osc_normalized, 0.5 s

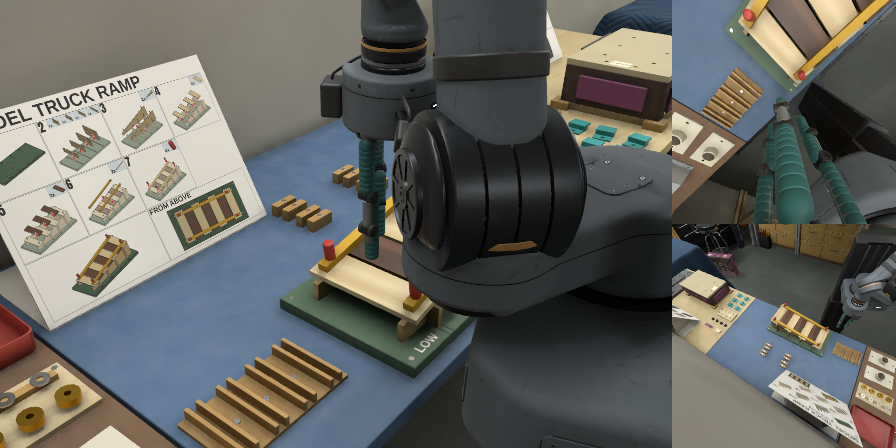R 284 -102 180, -1 -2 -100, -38 -93 2, 40. Base. Camera 123 535 572, 29 -82 -50, -94 -33 0

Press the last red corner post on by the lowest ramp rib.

[0.011, 0.022, 0.021, 0.015, -0.007, 0.002, 0.37, 0.000, 0.000, 0.000]
